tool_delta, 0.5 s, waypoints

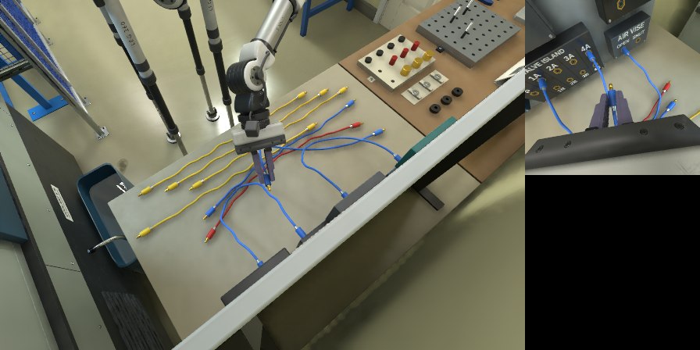R 5 594 277, 19 71 -68, -96 0 -27, 14. Base. Camera 769, -1 90 43, 100 1 0

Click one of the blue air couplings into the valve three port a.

R544434562528500473486 B500500500
